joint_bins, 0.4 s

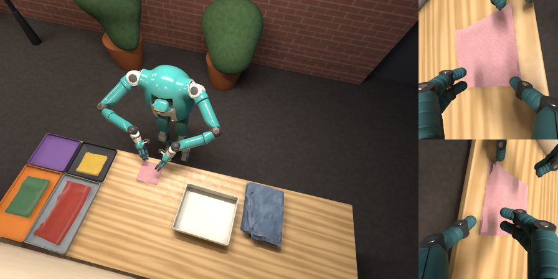R joints 52 48 -62 113 -140 50 -121, 472 -40 848, 47 49 -73, 77 18 61, 36, tips 0 -27 145, 12 26 146, -12 26 146. L joints 60 53 -64 104 -122 47 -130, 524 87 861, 43 -46 -78, -83 14 -54, 66, tips 0 42 145, 12 -41 146, -12 -41 146. Torso joints 486. Base. Camera 1098 512 2483, -48 -6 -87, -23 97 5

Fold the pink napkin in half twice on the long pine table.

128 128 128 128 128 128 128 73 128 128 128 128 128 128 128 128 128 129 122 126 120 128 126 126 133 128 128 128 128 128 128 128 128 128 128 128 128 128
